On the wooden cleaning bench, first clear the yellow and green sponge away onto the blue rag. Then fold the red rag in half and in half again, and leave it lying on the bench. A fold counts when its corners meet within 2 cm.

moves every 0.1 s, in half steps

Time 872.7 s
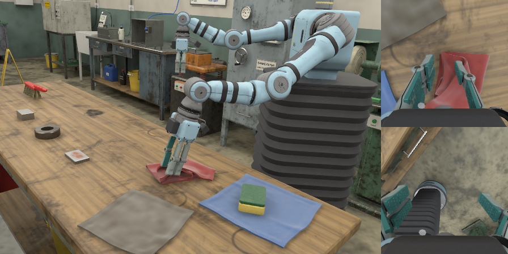C519 R495567634501600502503498600120e551528632 L491604463472595490447493584039e565549490

L491472497
L496490499
hold
hold
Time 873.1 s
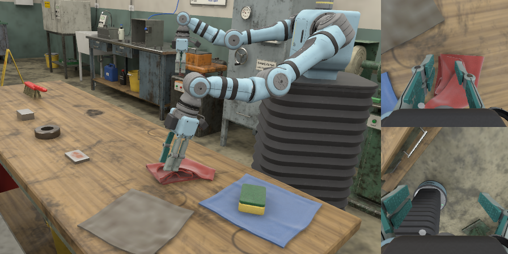C519 R495567634501600502503498600120e551528632 L490602463471595492447491584039e564546489

L507502492502508507500
L512504483501518515500
L516504478501522522500
L516504476503522524500
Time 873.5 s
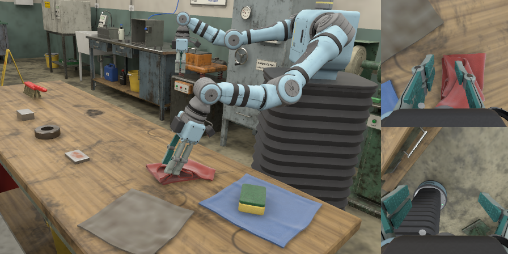C519 R494567634501600502503498600120e551528632 L492602460462592496457486589039e571551484

L516504476503524524500
L515502475503524522500
L514502477501524522500
L516502478501524523500
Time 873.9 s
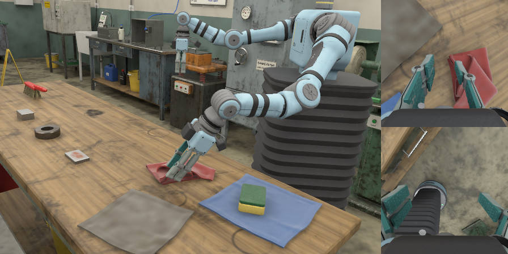C519 R495567634501600502503498600120e551528632 L495603454445583507480478596039e581553476

L516500478503524524500
L516500476503524522500
L518502477501522522500
L516502478501520522500
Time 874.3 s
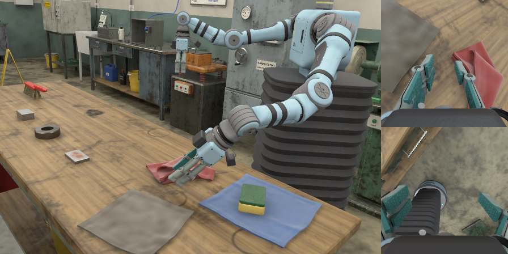C519 R495566633501600502503498600120e551528632 L498603450434573520501475597039e587551471

L515502482500518519500
L512502483499516516500
hold
L501500498501502503500
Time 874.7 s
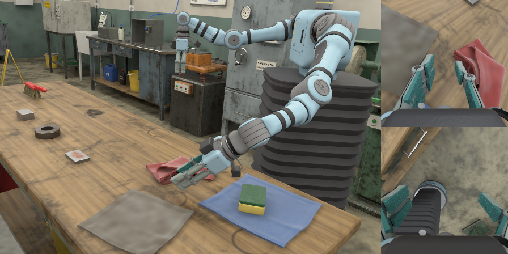C519 R495566634501600502503498600120e551528632 L500603447429566526512475596039e586549470

L500500500500500500500
L500500500
L502498501501498498500
L505496504506482489500
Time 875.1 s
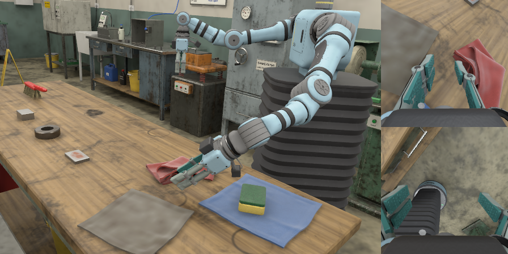C519 R495567634501600502503498600120e551528632 L500603447430566526512475596039e586549470

L508492509509466478500
L511488516513456473500
L515484518514450471500
L517484518517444468500
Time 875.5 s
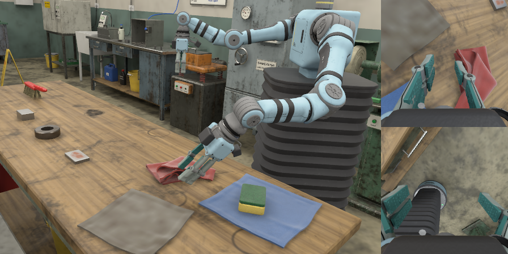C519 R495566633501600502503498600120e551528632 L503601449438578510475469592039e595551467

L518486516517442468500
L518488516517442468500
L518490516518442470500
L520492517518440472500
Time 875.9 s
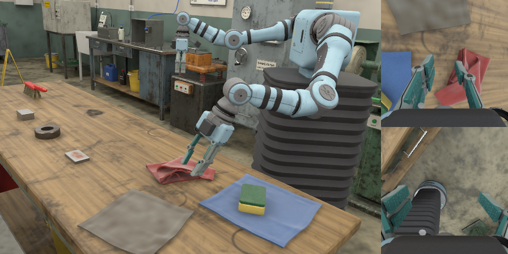C519 R494567634501600502503498600120e551528632 L508598453459591496427470562039e591552470

L519492519515442473500
L520492521517440474500
L522494522516436478500
L522496522513438481500
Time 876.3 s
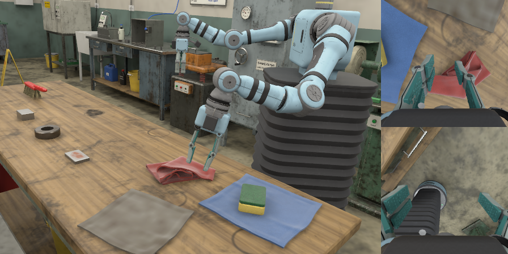C519 R494567634501600502503498600120e551528632 L513597458478597491404479518039e584553475

L522498524513438481500
L520500523514436484500
L518502523515436486500
L516504522515436486500
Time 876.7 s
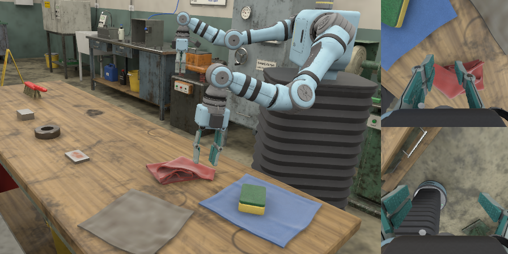C519 R495567634501600502503498600120e551528632 L518597463492600494405491469039e579554479

L515504520517436487500
L515504520519436487500
L512506521519436487500
L511506518518438489500
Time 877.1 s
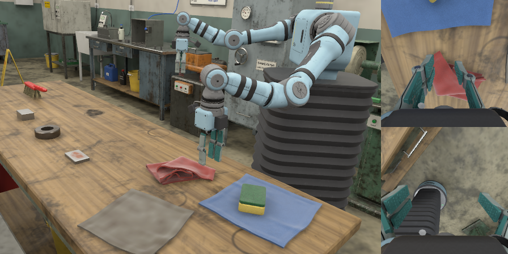C519 R495566634501600502503498600120e551528632 L521598467502600506431506427039e575552480

L511508518518440491503
L510506516515446492500
L508506513515452494500
L504506512512460496496
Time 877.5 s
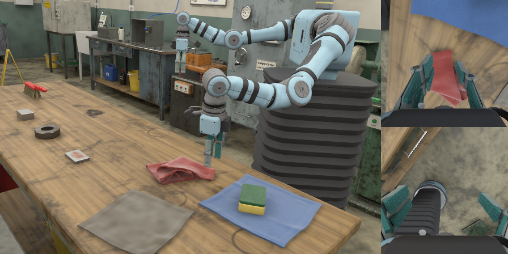C519 R495567634501600502503498600120e551528632 L522599471503598519466518408042e576551479

L503504509510468495500
L503502505505482497500
hold
L502500501500500500500
hold
